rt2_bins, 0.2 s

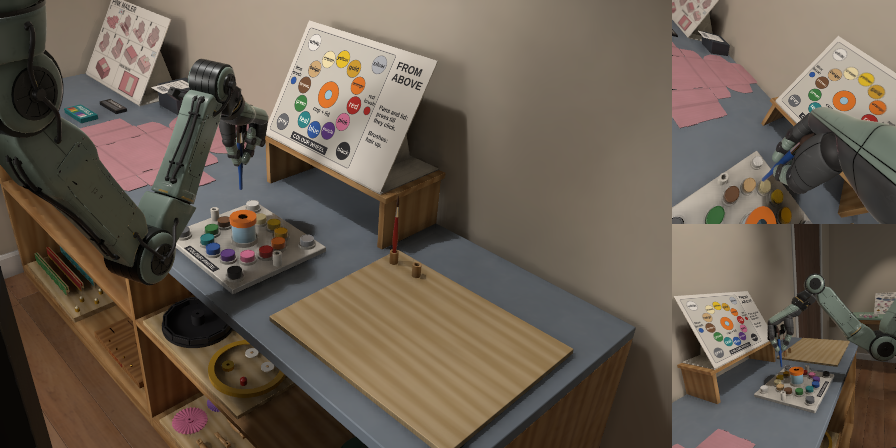R 264 540 193, -7 9 -99, 37 93 6, 0, tips 19 45 148, 31 66 150, 8 60 149, -14 51 67. Base. Camera 554 -799 831, -5 86 -51, 100 7 2

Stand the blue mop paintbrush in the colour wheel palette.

0 94 141 115 129 127 145 255 128 128 128 128 128 128 128 128 128 128 128 128 128 128 128
